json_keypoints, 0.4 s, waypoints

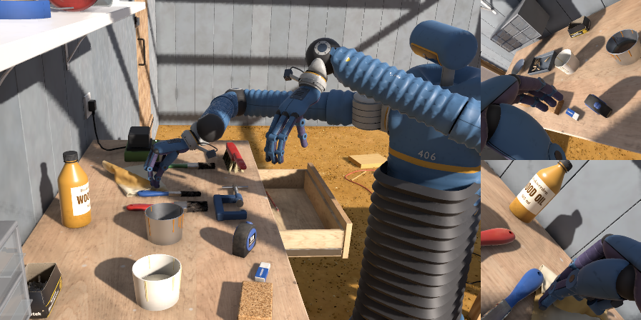R 796 -570 191, 36 -21 -91, 79 -45 42, 0, tips 16 30 144, 15 42 142, 6 36 76, -9 35 58. L 741 -139 386, 0 0 -100, -100 0 0, 116, tips 15 27 139, 23 -111 142, 6 -111 142, -10 -112 137. Camera 1623 431 742, -73 -59 -35, -64 77 3
{"right": {"points": [752.2, -544.9, 300.5, 787.7, -565.1, 187.2, 803.5, -574.1, 195.6], "thumb": [16.1, 30.0, 144.3], "index": [15.4, 42.1, 141.6], "middle": [6.4, 36.3, 75.6], "ring": [-8.9, 35.4, 58.0]}, "left": {"points": [740.9, -138.7, 506.1, 672.6, -138.6, 386.2, 808.8, -138.5, 385.9], "thumb": [15.2, 26.8, 138.8], "index": [23.0, -110.9, 142.2], "middle": [6.0, -110.9, 142.1], "ring": [-10.5, -111.6, 137.4]}}

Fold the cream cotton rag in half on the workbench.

{"right": {"points": [749.7, -542.8, 295.7, 783.8, -562.6, 181.7, 803.2, -573.6, 192.1], "thumb": [15.1, 22.6, 144.3], "index": [14.4, 60.0, 142.5], "middle": [6.3, 34.4, 80.8], "ring": [-8.8, 30.9, 68.0]}, "left": {"points": [740.8, -138.7, 506.0, 672.5, -138.5, 386.1, 808.7, -138.5, 385.8]}}
